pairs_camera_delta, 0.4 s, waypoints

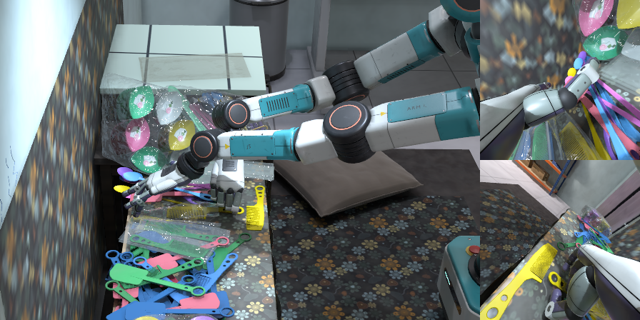R -13 115 1875, -3 84 54, -2 54 -84, 19, tips 16 22 105, 17 75 105, 6 36 87, -8 32 78, -18 32 70. L -178 116 1859, -6 86 50, 99 10 -5, 66, tips 114 -42 49, 27 -140 92, 4 -106 123, -13 -106 120, -38 -121 81. Camera 1110, 3 -84 -54

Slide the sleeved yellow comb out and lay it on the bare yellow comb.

R: position x=+0 y=+12 z=+7 rotation rx=+0.2 ry=+0.7 rz=+0.4 grip=+1 thumb thumb_x=+0 thumb_y=+0 thumb_z=+0 index index_x=+0 index_y=-1 index_z=+0 middle middle_x=+0 middle_y=+0 middle_z=+0 ring ring_x=+0 ring_y=-1 ring_z=+0 little little_x=+0 little_y=+0 little_z=+1 | L: position x=+1 y=+4 z=+0 rotation rx=+0.0 ry=+0.3 rz=-0.7 grip=+1 thumb thumb_x=+0 thumb_y=+1 thumb_z=-1 index index_x=+0 index_y=+0 index_z=+0 middle middle_x=-1 middle_y=+0 middle_z=+0 ring ring_x=+0 ring_y=+0 ring_z=+0 little little_x=+0 little_y=+0 little_z=+0
